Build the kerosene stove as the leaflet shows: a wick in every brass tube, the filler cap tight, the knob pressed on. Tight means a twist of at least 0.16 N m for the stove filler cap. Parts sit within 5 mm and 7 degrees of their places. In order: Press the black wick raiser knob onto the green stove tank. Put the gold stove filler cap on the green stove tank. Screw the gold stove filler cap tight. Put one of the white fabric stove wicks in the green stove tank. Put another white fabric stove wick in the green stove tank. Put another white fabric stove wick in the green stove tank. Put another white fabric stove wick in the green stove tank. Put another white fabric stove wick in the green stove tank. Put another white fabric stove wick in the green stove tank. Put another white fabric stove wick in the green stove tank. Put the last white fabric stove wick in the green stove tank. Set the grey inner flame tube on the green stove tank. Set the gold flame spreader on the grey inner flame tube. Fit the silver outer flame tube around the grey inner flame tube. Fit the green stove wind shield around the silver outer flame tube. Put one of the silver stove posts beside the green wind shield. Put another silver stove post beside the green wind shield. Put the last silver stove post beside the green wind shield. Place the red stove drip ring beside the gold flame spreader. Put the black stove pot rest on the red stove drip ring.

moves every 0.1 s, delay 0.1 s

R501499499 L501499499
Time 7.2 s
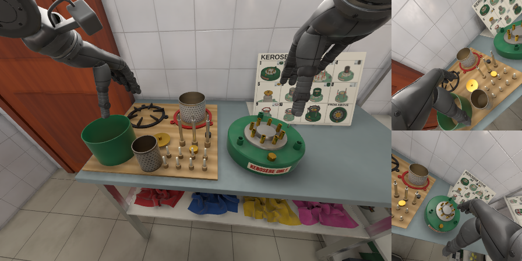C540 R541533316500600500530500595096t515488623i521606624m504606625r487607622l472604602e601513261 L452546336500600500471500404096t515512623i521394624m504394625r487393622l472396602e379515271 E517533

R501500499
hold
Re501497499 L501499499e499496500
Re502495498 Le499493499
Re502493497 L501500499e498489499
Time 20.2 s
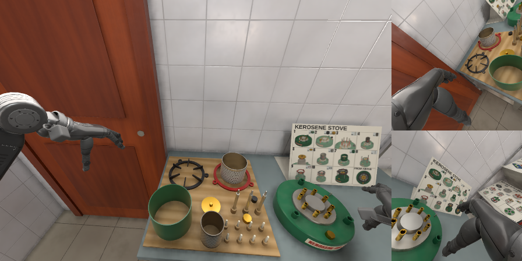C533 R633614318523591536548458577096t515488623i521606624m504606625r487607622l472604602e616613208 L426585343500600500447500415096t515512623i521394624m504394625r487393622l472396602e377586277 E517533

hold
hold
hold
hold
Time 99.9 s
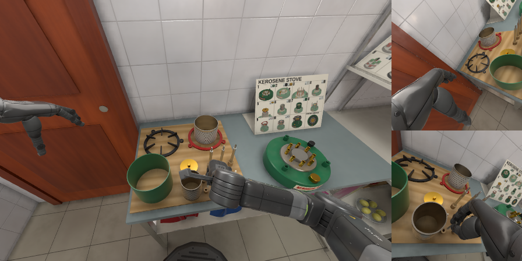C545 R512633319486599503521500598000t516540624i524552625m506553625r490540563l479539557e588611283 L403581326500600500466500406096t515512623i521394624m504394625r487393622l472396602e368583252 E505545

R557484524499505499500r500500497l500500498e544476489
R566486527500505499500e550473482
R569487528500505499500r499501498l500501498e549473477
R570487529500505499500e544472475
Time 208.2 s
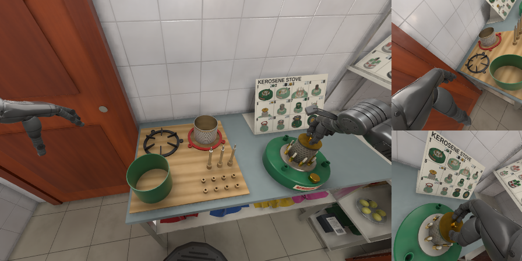C545 R611608351501600502544497590027t515524624i524566625m506565625r490541564l479539558e631575256 L403581326500600500466500406096t515512623i521394624m504394625r487393622l472396602e368583252 E505545

R492483504500498500500l500500501
R482491508500496500500r500500501
R472495512500494500500
R462497517500492500500t500501500
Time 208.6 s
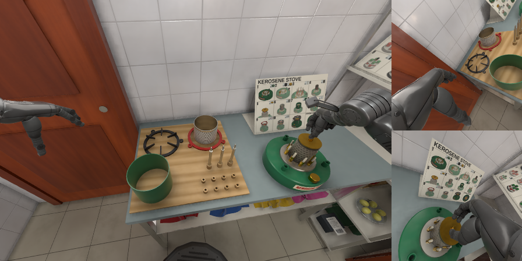C545 R607603353501600503541497591023t515527624i524566625m506565625r490541566l479539559e630574259 L403581326500600501466500406096t515512623i521394624m504394625r487393622l472396602e368583252 E505545

R456497521499491500500
R453497522499491500500
R455497520500491500500
R463497516500492500500
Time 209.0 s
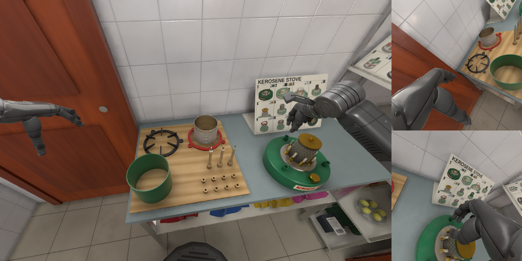C545 R590602360501600502530498595022t515528624i524566625m506565625r490541566l479539559e624578271 L403581326500600500466500406096t515512623i521394624m504394625r487393622l472396602e368583252 E505545

R474498511500494500500
R486498505
R495499501
hold
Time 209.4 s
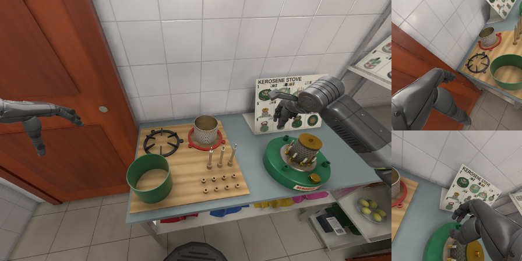C545 R581602364501600502524498597022t515528624i524566625m506565625r490541566l479539559e618580278 L403581326500600500466500406096t515512623i521394624m504394625r487393622l472396602e368583252 E505545

hold
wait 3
R502500499
hold
hold
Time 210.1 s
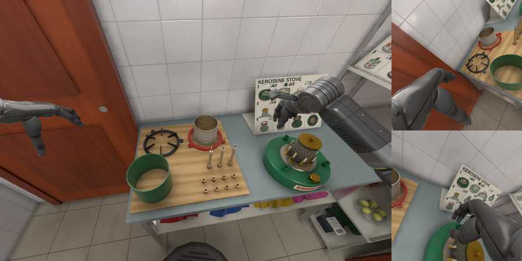C545 R581602364501600502524498597022t515528624i524566625m506565625r490541566l479539559e618580279 L403581326500600500466500406096t515512623i521394624m504394625r487393622l472396602e368583252 E505545

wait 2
Rt500493502i500510501m501504501r500500501
Rt499472501i500532498m501522500r500501515l501499506
Rt500451493i499550490m500540496r497525542l499506528
Rt499448483i498550482m498552486r496566544l494539544
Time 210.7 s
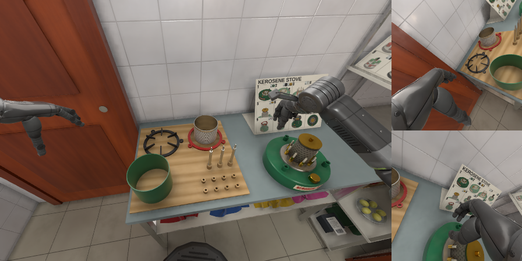C545 R581602364501600502524498597042t515519626i524578626m507573626r490540570l479539561e618580278 L403581326500600500466500406096t515512623i521394624m504394625r487393622l472396602e368583252 E505545

Rt499464483i497532484m497543483r495587519l490579522
Rt499482487i498515490r501564496l490575497
Rt501492493l496542482
Rr502508495l501512490
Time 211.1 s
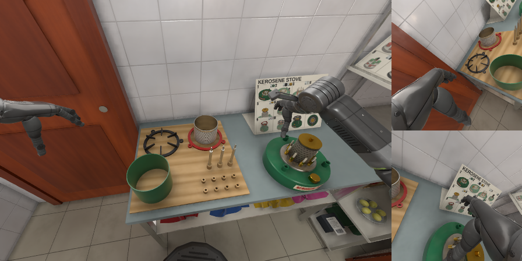C545 R581602364501600502524498597096t514466610i522628608m504628610r485623609l469610598e618580278 L403581326500600500466500406096t515512623i521394624m504394625r487393622l472396602e368583252 E505545

R500498500t501503503i500497503m500496503r500498502l503502498
R498490501t500505504i500495504m500494504r500496504
R493484502t500505504i500495504m500495504l501499501
R484486506500497500500i499498501m500499500r500498502e492493514
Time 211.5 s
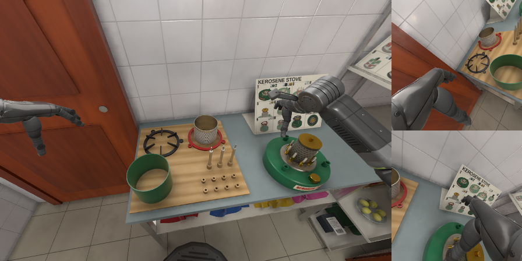C545 R581601364501600502524498597096t515465609i522628609m504628611r487628607l470622588e618580279 L403581326500600500466500406096t515512623i521394624m504394625r487393622l472396602e368583252 E505545

R474497511500494500500t500511506i499494503m500497501
R460507518500491500500t500501501i499500500m500500501
R449515523499489500500t500506503i500496502m500498501
R441518526499488500500t500495497i501502499m500501500
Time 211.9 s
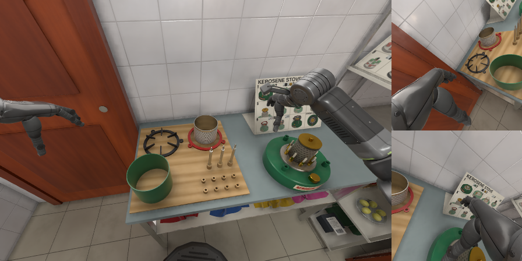C545 R572599368501600502517498598096t515474614i521622613m504623613r487625610l471621589e613579285 L403581326500600500466500406096t515512623i521394624m504394625r487393622l472396602e368583252 E505545

R438520528500487500500t500496498i501501500
R437521528500487500500
R436521528500487500500e455503527
R436521528500487501500
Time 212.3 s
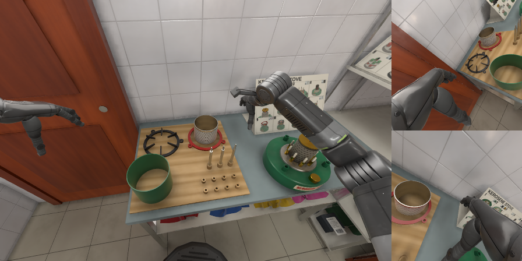C545 R549606379501600500501500600096t515470612i521624612m504624613r487625610l471621589e598582297 L403581326500600500466500406096t515512623i521394624m504394625r487393622l472396602e368583252 E505545

R438520527501487501500
R441520525501487501500
R445519524501488500500
R457520519501491500500
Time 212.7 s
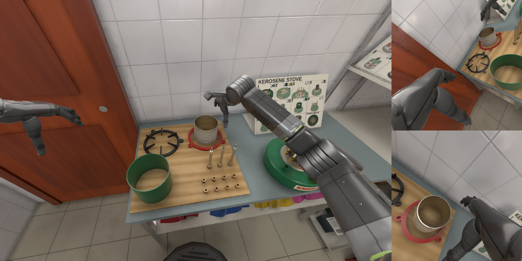C545 R528613388500600499486501599096t515469612i521624612m504624613r487625610l471621589e579582306 L403581326500600500466500406096t515512623i521394624m504394625r487393622l472396602e368583252 E505545

R471523512500494500500
R486525506
R495523502501499501500
R500515500
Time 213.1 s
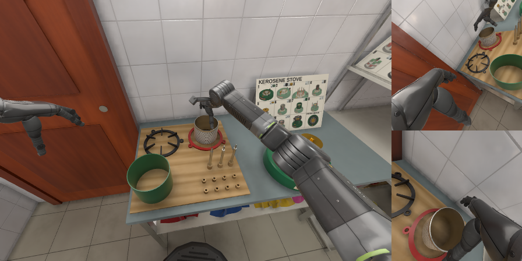C545 R512623395501600499474501597096t515469612i521624612m504624613r487625610l471621589e565582309 L403581326500600500466500406096t515512623i521394624m504394625r487393622l472396602e369583251 E505545

R501506499
hold
hold
hold
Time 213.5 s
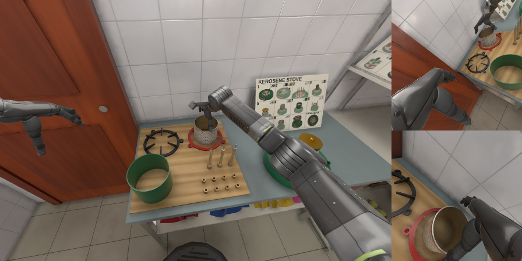C545 R511627395500600500474500597096t515469612i521624612m504624613r487625610l471621589e564584308 L403581326500600500466500406096t515512623i521394624m504394625r487393622l472396602e368583252 E505545

hold
hold
R502498498
hold
hold
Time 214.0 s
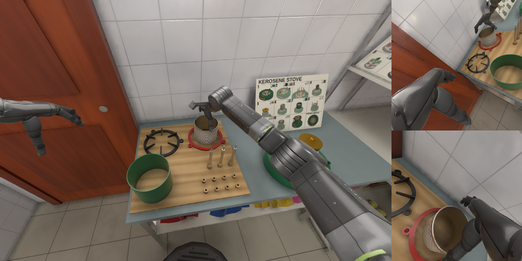C545 R512627395500600500474500597096t515469612i521624612m504624613r487625610l471621589e565584308 L403581326500600500466500406096t515512623i521394624m504394625r487393622l472396602e368583251 E505545

hold
R500505499
R500510500
R501514499
R502512499
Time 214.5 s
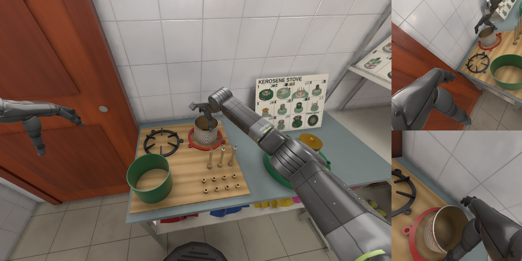C545 R511629395500600500474500597096t515469612i521624612m504624613r487625610l471621589e564585308 L403581326500600500466500406096t515512623i521394624m504394625r487393622l472396602e368583252 E505545

R501508499
Rt500503502i500498502m500498502r500497502l500499502
Rt500505504i500496504m500495504r500495504l501497503
Rt500505503i500495504r500495504l501496504
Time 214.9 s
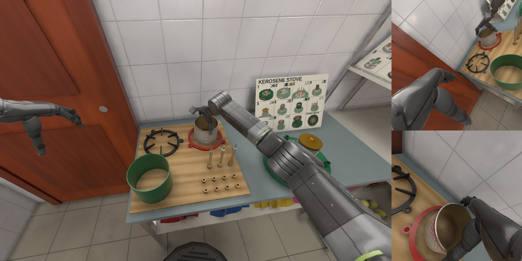C545 R512632395500600500474500597096t515470612i521623613m504624614r487624610l471621589e564587307 L403581326500600500466500406096t515512623i521394624m504394625r487393622l472396602e368583252 E505545

Ri500493505m500495504r500495504l501495505
Rt500499499i500493504m500495503r500495504l500495505
Rt500496497i500493504m500495503r500494504l500495504
Ri500498501m500495503r500494504l500495504
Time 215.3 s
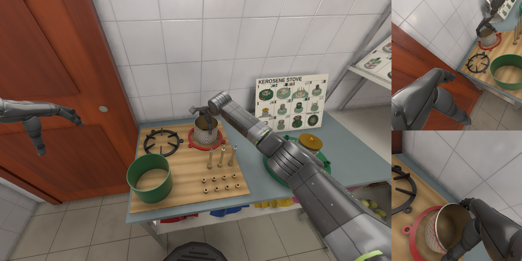C545 R512632395500600500474500597096t515474615i521616619m504617619r488618615l472613596e564587307 L403581326500600500466500406096t515512623i521394624m504394625r487393622l472396602e368583252 E505545

Rm500496503r500494503l500494504
Rt500499499m500496503r500494503l500493505
Rm500495503r500494502
Rm500499500r500498501l500501500
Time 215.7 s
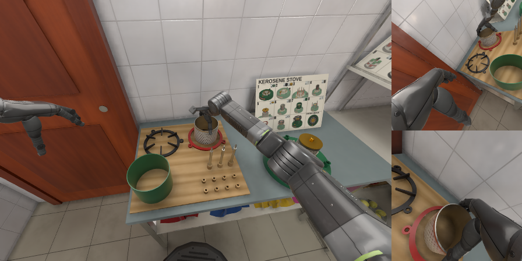C545 R512632395500600500474500597096t515469612i521614619m504612622r488610620l472605602e564587307 L403581326500600500466500406096t515512623i521394624m504394625r487393622l472396602e368583251 E505545

Rt500505503i500496502m500498500
Rt500510506i499493503m500497500
Rt500514508i499491503m500495501
hold
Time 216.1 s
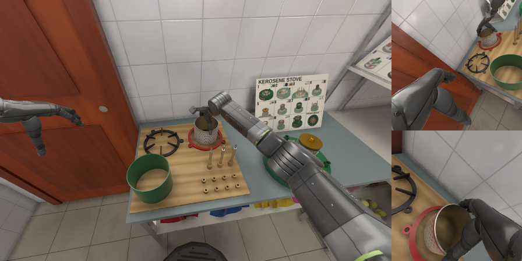C545 R512632395500600500474500597096t515472614i521611621m504611623r488608621l472605602e564587307 L403581326500600500466500406096t515512623i521394624m504394625r487393622l472396602e368583252 E505545

Rt500513504i500487505m500489503r500495501l500497502
Rt499511503i500486505m500488503
R501494499t498510503i500484505m500487503r500498501
R501488499t496509503r500496501
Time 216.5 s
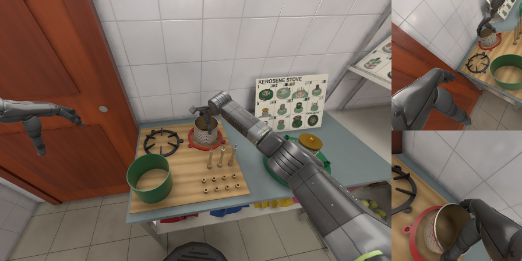C545 R512632395500600500474500597096t517478618i521613621m503611624r487607621l472603603e564587308 L403581326500600500466500406096t515512623i521394624m504394625r487393622l472396602e368583252 E505545

R503480499
R505474497t496509503i500486505m501488502e509488503
R515470493500502500500
R525470488500505500500
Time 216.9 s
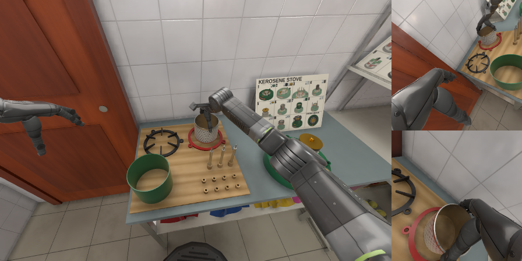C545 R512627395500600500475500597096t516476617i521611621m504610624r487606621l472602603e566585308 L403581326500600500466500406096t515512623i521394624m504394625r487393622l472396602e368583251 E505545

R541471481500508500500t496509503i499485505m501489502
R552470476500509501500
R560470473500510501500
R563469471499511500500t496508502r501497501
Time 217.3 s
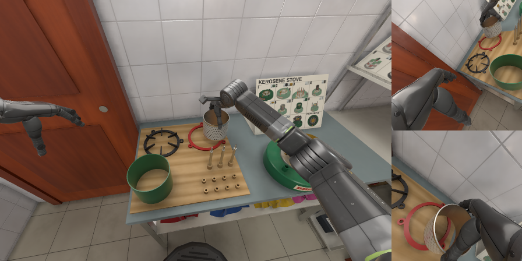C545 R525616389500600501483499598096t515476617i522611622m504610624r487606621l472602603e580584305 L403581326500600500466500406096t515512623i521394624m504394625r487393622l472396602e368583251 E505545

R564469471499511500500e549492478
R563469471499511500500e546489477
R563469472500511500500e544487475
R564468471499512500500e541487473
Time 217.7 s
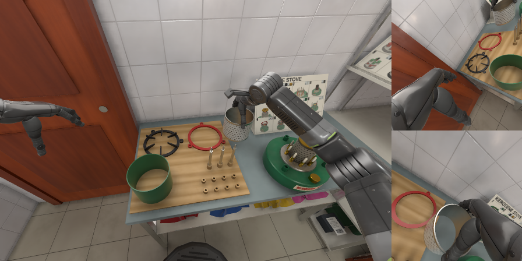C545 R545607380500600500495500600096t515476617i522612622m504610625r488606621l472602603e598582297 L403581326500600500466500406096t515512623i521394624m504394625r487393622l472396602e368583251 E505545

R565468471499512500500e540485471
R565468471499511500500
R565468471500511500500t498508502r500496501
R564468471500511500500
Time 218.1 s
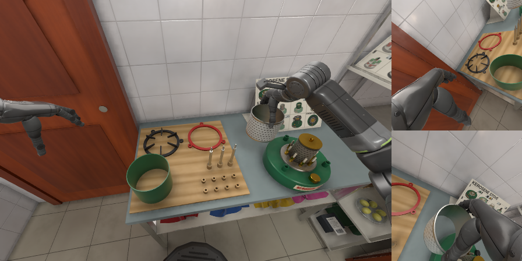C545 R572594369500600500512500599096t515477617i522612621m504610625r488606621l472602603e613576286 L403581326500600500466500406096t515512623i521394624m504394625r487393622l472396602e368583252 E505545

R563470471500511500500
R562470472499511500500
R556473475499511500500
R547477479500510500500
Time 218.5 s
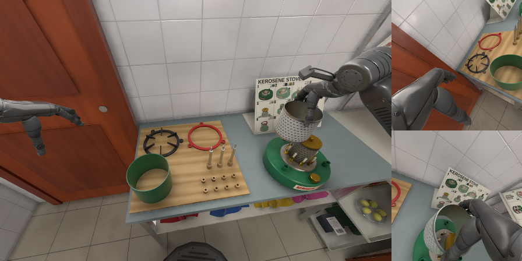C545 R595583358500600500526500597096t516477617i522612621m504610625r487606621l472602603e624571273 L403581326500600500466500406096t515512623i521394624m504394625r487393622l472396602e368583252 E505545

R534490485500507500500m501488501r501495501
R523501490
R512513494
R506517497
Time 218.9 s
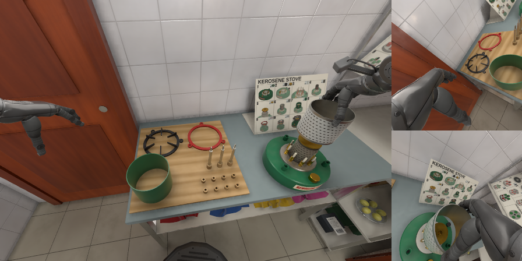C545 R609578352499600501535500594096t516477617i522612621m504610624r488606621l472602603e629568265 L403581326500600500466500406096t515512623i521394624m504394625r487393622l472396602e368583252 E505545

R501514499
hold
hold
hold
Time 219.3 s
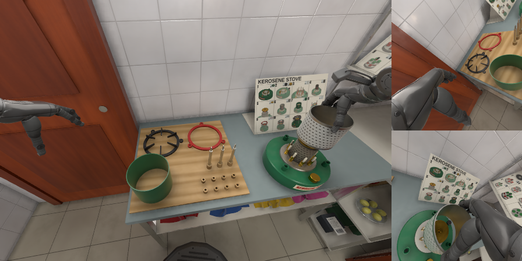C545 R611583351499600500535500594096t516477617i522612621m504610624r488606621l472602603e630569262 L403581326500600500466500406096t515512623i521394624m504394625r487393622l472396602e368583252 E505545

hold
hold
R500499500
hold
R499499500i498484505m501488502r501495502
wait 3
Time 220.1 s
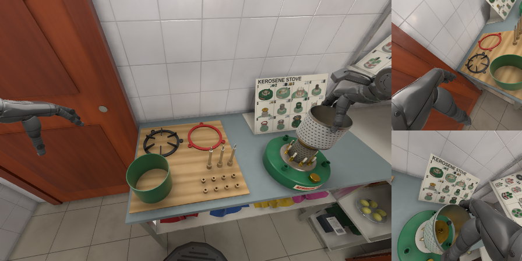C545 R611583351499600500535500593096t516477617i522612621m504610624r488606622l472602603e630569262 L403581326500600500466500406096t515512623i521394624m504394625r487393622l472396602e368583252 E505545

R501502501e501498498
R502507501501500500500
R502517501
R501527500501500500500
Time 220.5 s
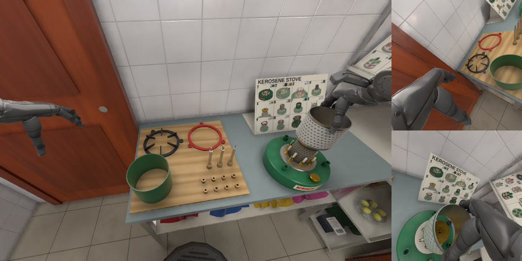C545 R611585352500600501535499593096t516477617i522612621m504610625r488606622l472602603e630569262 L403581326500600500466500406096t515512623i521394624m504394625r487393622l472396602e368583252 E505545

R501535499t496508502i499483505r501496501
R501536499
R500531499
R499523500
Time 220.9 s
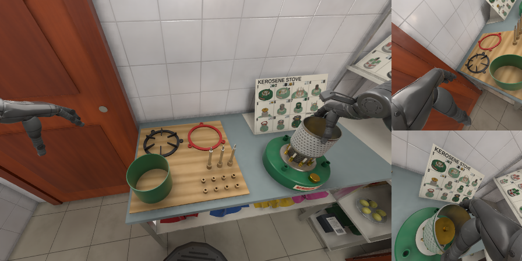C545 R611598352500600501536499593096t516477617i522612621m504610625r488606622l472602603e631572258 L403581326500600500466500406096t515512623i521394624m504394625r487393622l472396602e368583252 E505545

R499517500
R500514500
R500509500
hold
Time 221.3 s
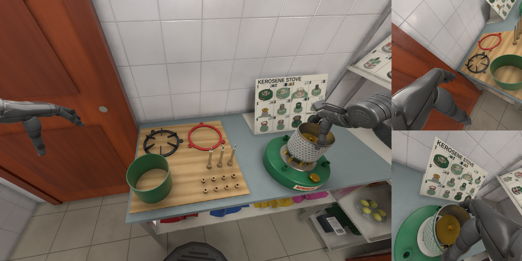C545 R611605352500600501535499593096t516477617i522612621m504610625r488606622l472602603e631574256 L403581326500600500466500406096t515512623i521394624m504394625r487393622l472396602e368583252 E505545

hold
hold
R500500499
R500502499
R500504499500500499500
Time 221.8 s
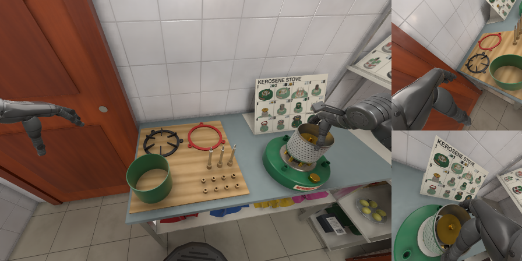C545 R611606352500600501536499593096t516477617i522612621m504610625r488606622l472602603e631574256 L403581326500600500466500406096t515512623i521394624m504394625r487393622l472396602e368583252 E505545

R500505499
R500505500
R500505500
R500505500
